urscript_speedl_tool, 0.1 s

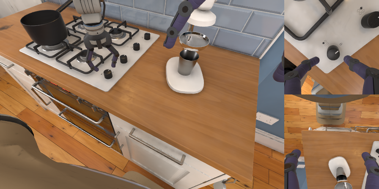R 106 114 163, 0 100 0, -87 0 49, 126, tips 0 -74 146, 0 74 147. L -151 375 450, 0 100 0, 94 0 35, 51, tips 0 34 146, 0 -34 147. Camera 440, 0 78 63, 100 0 0

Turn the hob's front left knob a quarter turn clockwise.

speedl(in_tool([0.000, 0.000, 0.000, 0.00, 0.00, 0.00]), a=5) # right
rq_move(0) # right
set_thumb([0.000, 0.000, 0.000]) # right
set_index([0.000, 0.000, 0.000]) # right
speedl(in_tool([0.001, 0.004, 0.082, 0.00, 0.00, 0.00]), a=5) # left
rq_move(168) # left
set_thumb([0.000, -0.034, 0.001]) # left
set_index([0.000, 0.029, 0.000]) # left
